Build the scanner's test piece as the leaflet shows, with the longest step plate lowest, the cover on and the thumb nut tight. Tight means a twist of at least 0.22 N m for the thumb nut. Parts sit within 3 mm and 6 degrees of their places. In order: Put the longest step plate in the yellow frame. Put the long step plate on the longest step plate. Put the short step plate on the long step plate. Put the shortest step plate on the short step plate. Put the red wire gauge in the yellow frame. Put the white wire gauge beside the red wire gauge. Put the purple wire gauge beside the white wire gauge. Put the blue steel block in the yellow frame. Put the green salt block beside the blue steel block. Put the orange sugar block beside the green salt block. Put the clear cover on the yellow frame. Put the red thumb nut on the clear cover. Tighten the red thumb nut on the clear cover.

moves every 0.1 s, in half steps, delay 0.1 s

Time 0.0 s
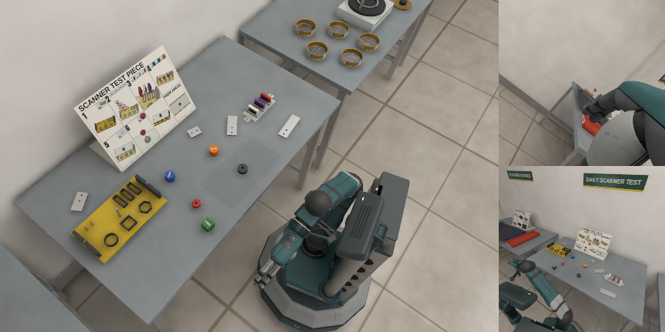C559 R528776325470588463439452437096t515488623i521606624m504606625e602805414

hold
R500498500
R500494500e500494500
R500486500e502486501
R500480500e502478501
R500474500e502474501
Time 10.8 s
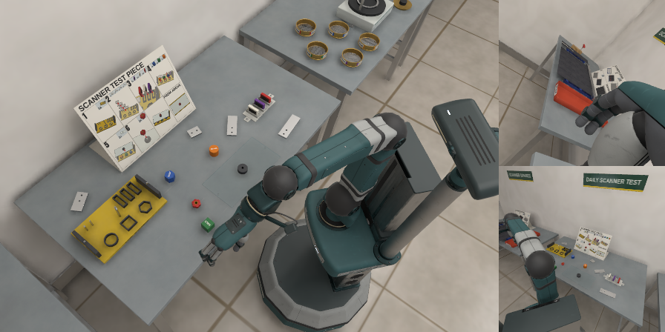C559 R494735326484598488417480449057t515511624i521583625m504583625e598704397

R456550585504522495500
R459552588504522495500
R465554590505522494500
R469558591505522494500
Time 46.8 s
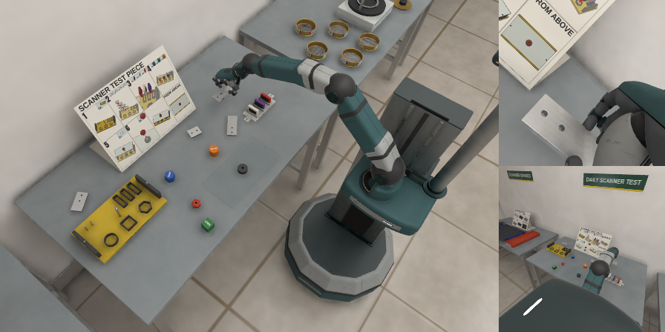C559 R486808523500600500420500559022t516521607i517571608m506544564e582732461

B566500500
B568500500
B571500500
B572500500
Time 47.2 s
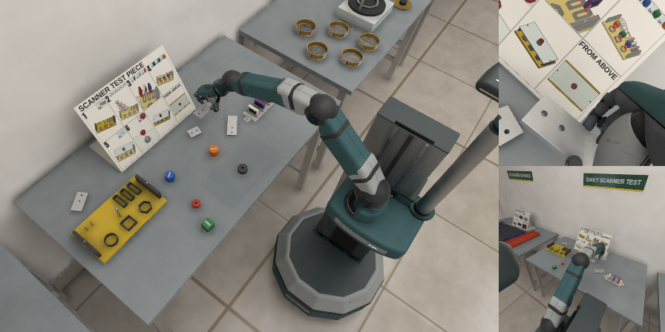C559 R468808500500600500419500559022t516521607i517571608m506544564e564732438

B574500500
Rt501504499i500496498 B575500500
B575500500
B575500500
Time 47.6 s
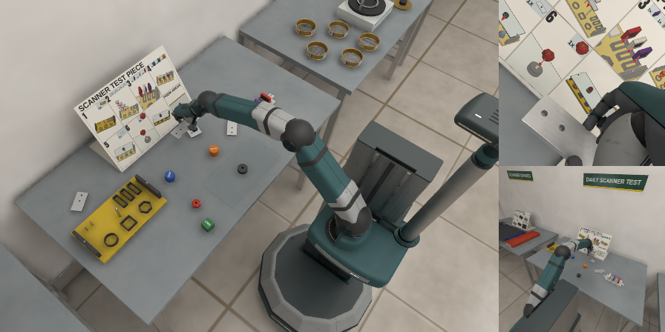C559 R449808474500600500420500559022t517521607i517571608m506544564e545732413

B575500500
B574500501
B572500501
B571500500
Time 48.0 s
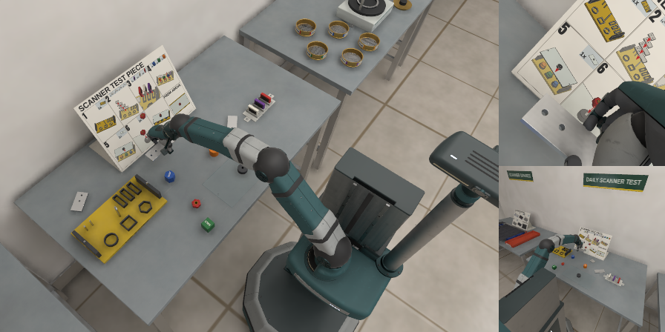C559 R429808449500600500419500559022t517521607i517571608m506544564e525732387

B569500500
B567500500
B563500500
B561500500
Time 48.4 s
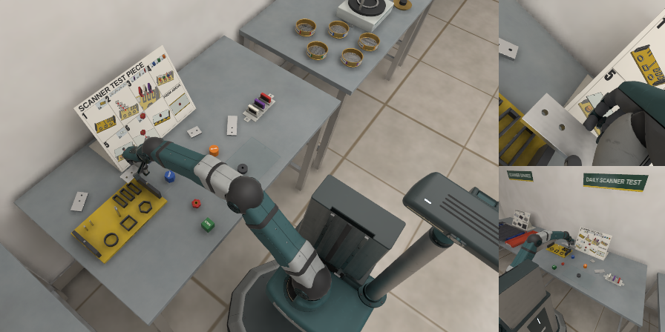C559 R411808425500600500419500559022t517521607i517571608m506544564e507732363

B557500500
B553500500
B549500500
B545500500
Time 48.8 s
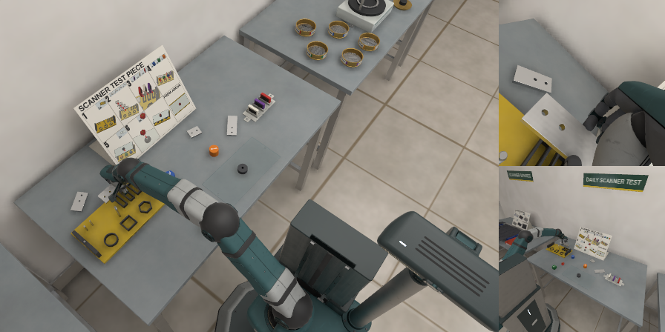C559 R396808406500600500419500559022t517521607i517571608m506544564e492732344

B540500500
B535500500
B530500500
B525500500
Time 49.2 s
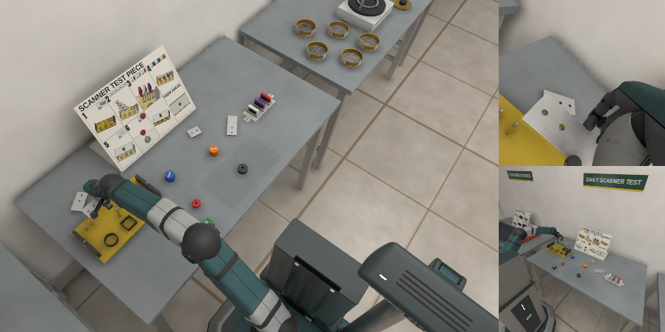C559 R386808393500600500419500559022t517521607i517571608m506544564e481732330

B520500501
B514500500
B508500500
hold
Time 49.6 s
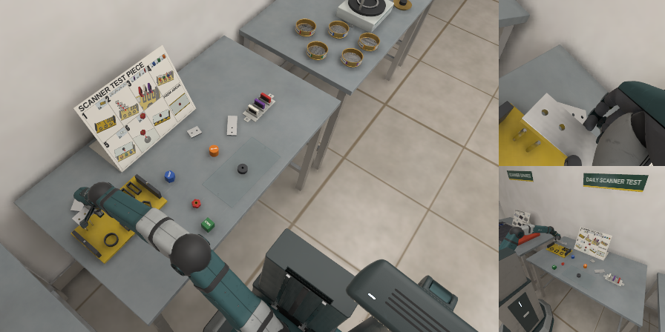C559 R381808387500600500419500559022t517521607i517571608m506544564e476732323

hold
hold
R500502500
R500504500498500499500
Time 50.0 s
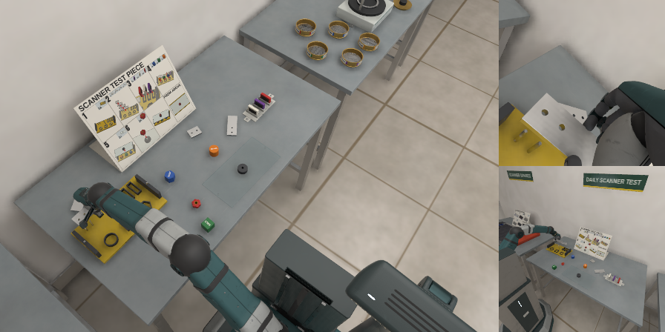C559 R381808387500600500419500559022t517521607i517571608m506544564e475732322

R502510501498500496500
R500514503497500495500
R499518502495500493500
R500520500495500493500
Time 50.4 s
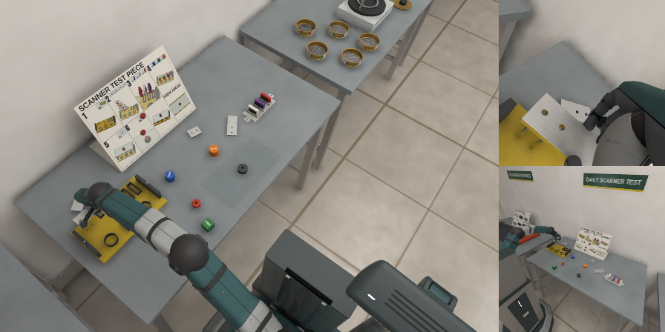C559 R381810387503600498419504559022t517521607i517571608m506544564e474733323

R500524500494500492500
R500522503494500492500
R500522503495500493500
R500520500497500495500
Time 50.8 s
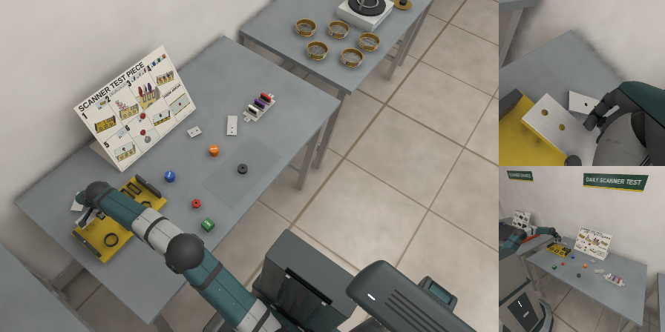C559 R382815387509599494420511559022t517521607i517571608m506544564e472738325

R500516500
R500510500
hold
hold
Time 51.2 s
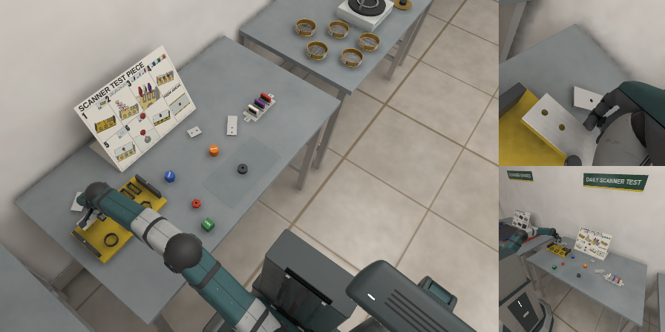C559 R382819387511599492420513559022t517521607i517571608m506544564e470740326

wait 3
R501500498
R503502497
hold
R500502500
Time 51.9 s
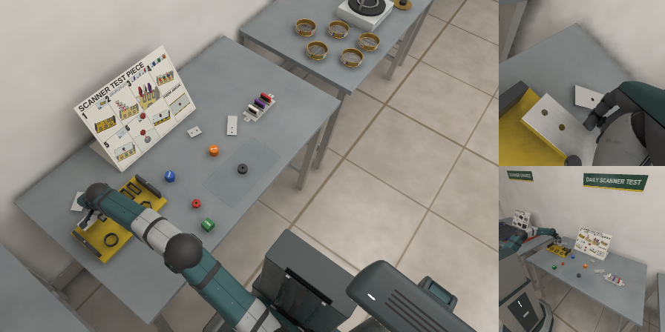C559 R382819387511599492420513559022t517521607i517571608m506544564e470740326

R500502500
R500502500
R500502500
R500504500
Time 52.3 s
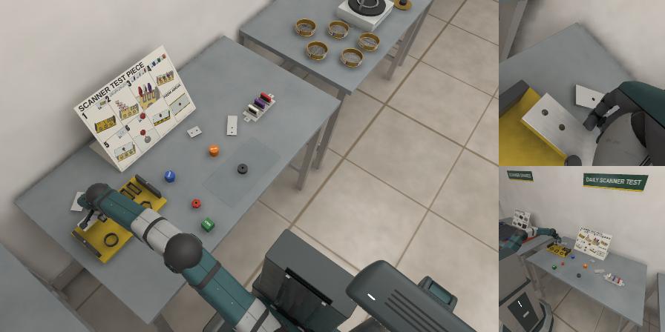C559 R382820387511599492420513559022t517521607i517571608m506544564e470740326

hold
R501502498
R501502498
R500504500
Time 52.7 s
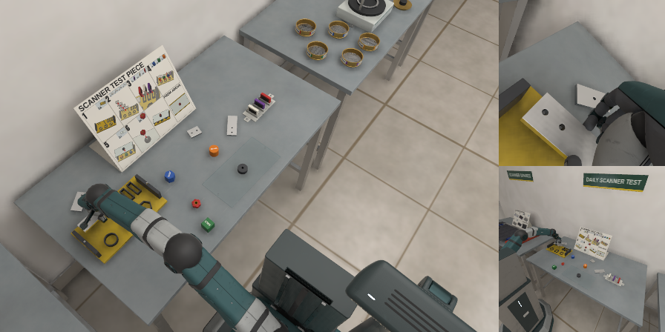C559 R382820387511599492420513559022t517521607i517571608m506544564e470740326

R500504500
R500504500
R501502498
R501504498
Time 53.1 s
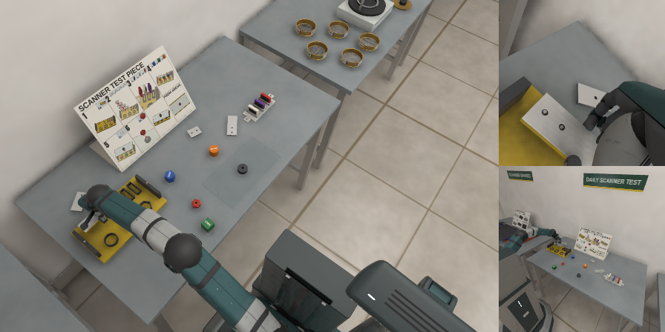C559 R382821387511599492420513559022t517521607i517571608m506544564e470740326

hold
hold
Rt500505498i501497500
hold
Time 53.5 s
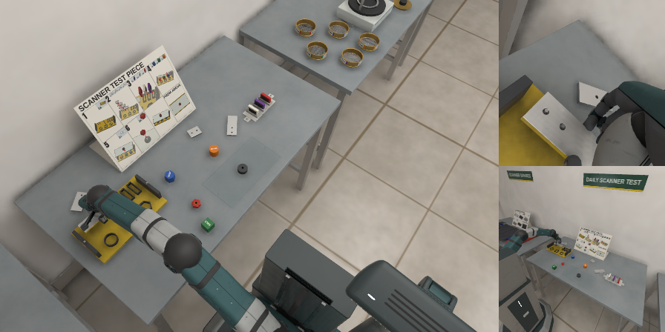C559 R382822387511599492420513559022t517521607i517571608m506544564e470741326

hold
hold
hold
R501498498
hold
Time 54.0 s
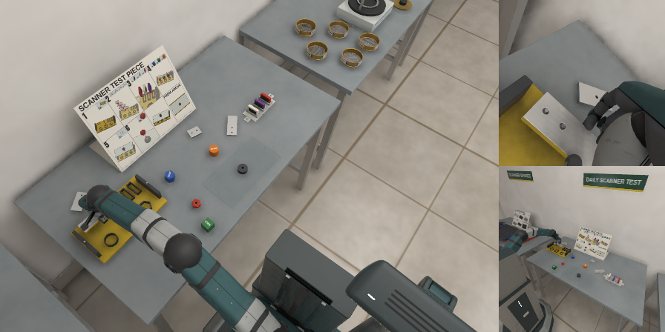C559 R382822387511599492420513559022t517522607i517572609m506544564e470741326

Ri500495498
hold
hold
R498500499
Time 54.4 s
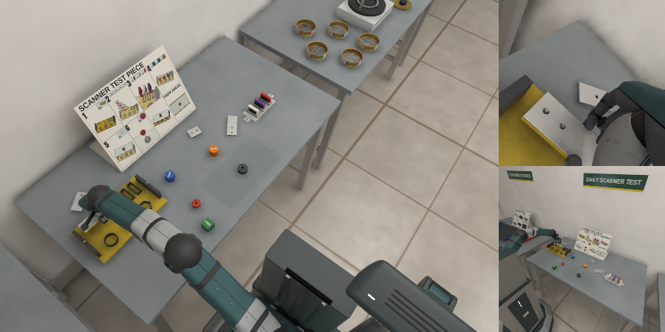C559 R382822386511599492420513559022t517522607i517572608m506544564e470740326

R498504499
R498506499
R500508500
R500508500
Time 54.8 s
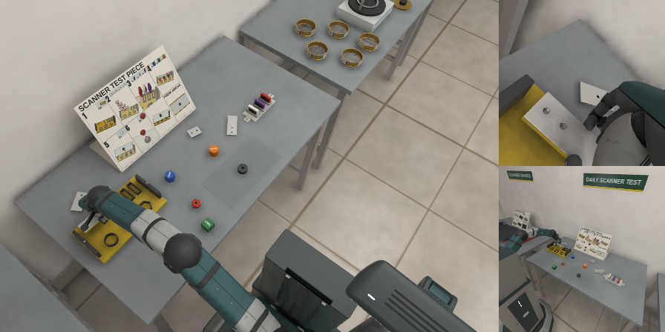C559 R382823386511599492420513559022t517521607i517572608m506544564e470741326

R500508500
R500508500
R500508500
R500506500
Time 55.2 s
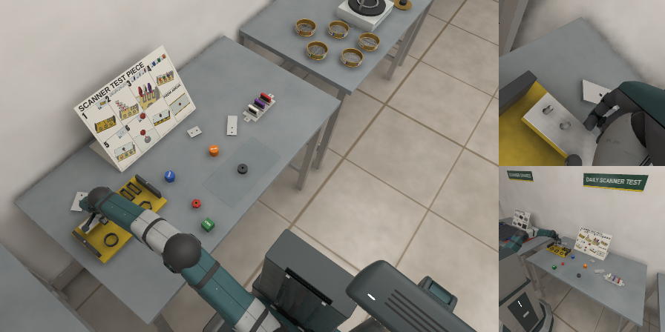C559 R382825386511599492420513559022t517521607i517572608m506544564e469741327

R500506500
R500508500
R500508500
R501506498
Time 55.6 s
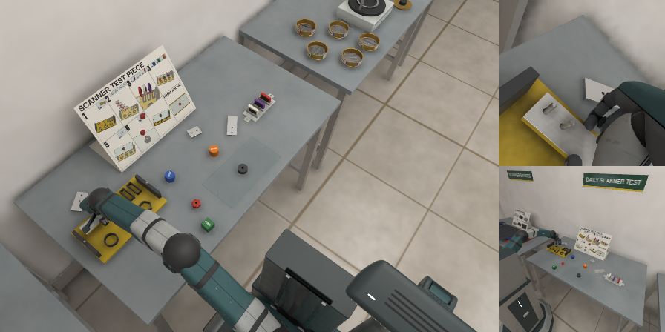C559 R382827386511599492420513559022t517521607i517572608m506544564e469742327

R501506498
R500504500
R500504500
R502504501
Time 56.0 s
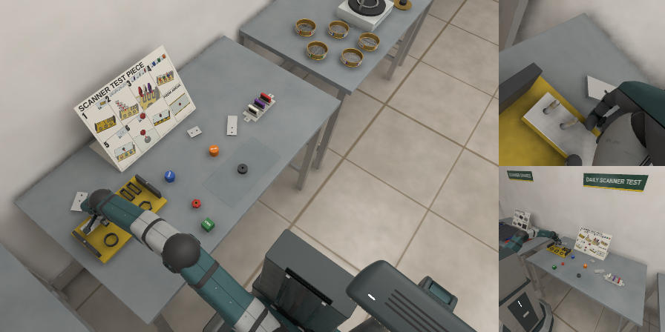C559 R382828386511599492420513559022t517521607i517572608m506544564e469743327

hold
R500502500
R500504500
hold
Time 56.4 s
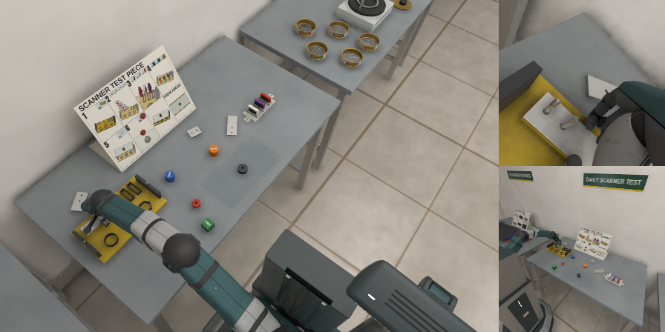C559 R382828387511599492420513559022t517521607i517572608m506544564e469743327

R500500500
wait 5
Rt499503499i500497499
Rt500501500i500499500
Rt500499500i500501500
Rt499496500i500504500
Rt499494500i499506500m500500501
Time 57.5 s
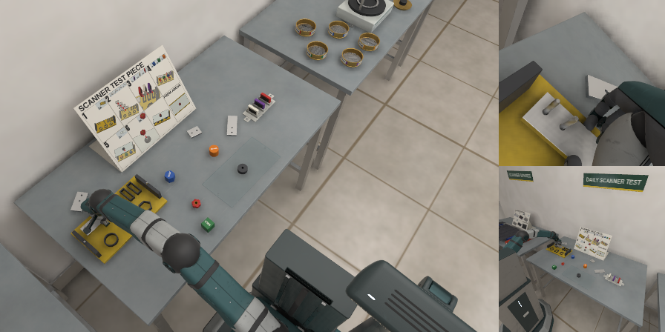C559 R382828387511599492420513559023t517521607i517572608m506544564e469743327

Ri499507500m500499505
Ri499506500m500500506
Ri500505500m500500506
Ri500504500m500500505
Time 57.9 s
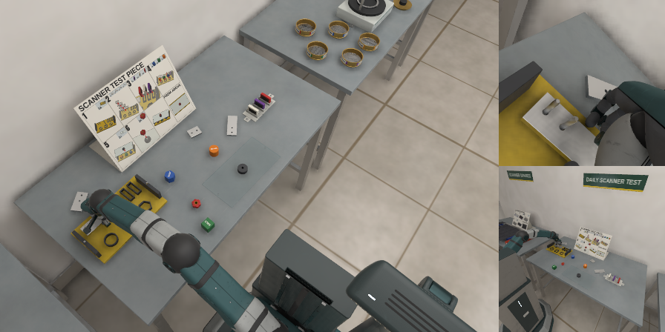C559 R382828387511599492420513559031t516515607i516578607m506544569e469743327

R501500498m500500504
hold
R500500500i499500501
R499498502t500501500
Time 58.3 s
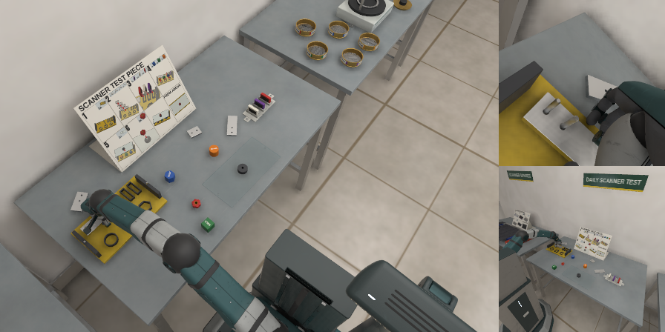C559 R382828386511599492420513559033t516515607i516581607m506544574e469742327

R499492502
R500482500i500499500
R502468501502500504500i500498500
R502456501505500507500
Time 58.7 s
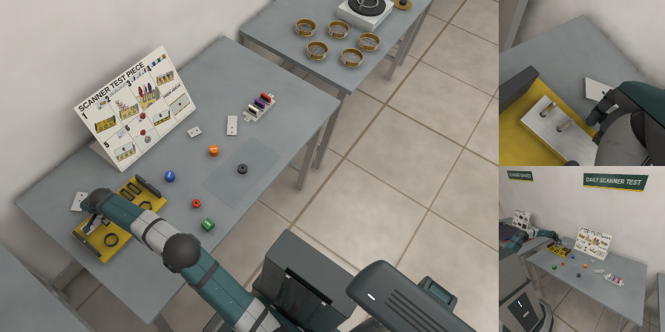C559 R382826387510599492420513559031t516516607i516580608m506544574e469742327

R503446500506500508500
R501444498507500511500
R501446498505500509500
R503452500505500507500
